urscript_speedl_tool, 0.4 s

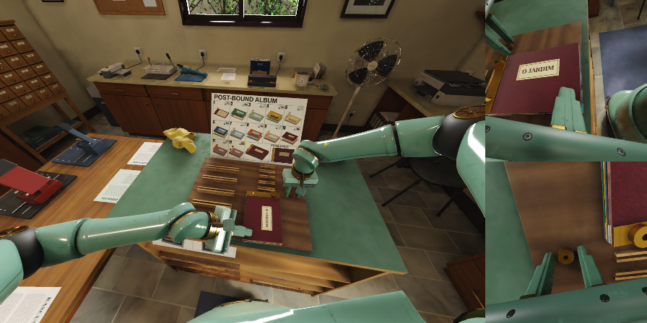R 198 544 355, 0 100 0, -100 0 5, 34. L 14 514 194, 76 64 13, -22 43 -87, 0. Base. Head -7 46. Camera 570, 0 72 70, 100 0 0

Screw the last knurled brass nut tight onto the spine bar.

speedl(in_tool([0.000, 0.000, 0.001, 0.00, 0.00, 0.00]), a=5) # right
rq_move(228) # right
speedl(in_tool([0.000, 0.000, 0.000, 0.00, 0.00, 0.00]), a=5) # left
rq_move(255) # left
set_base([0.000, 0.000, 0.000])
set_head([0.00, 0.00])
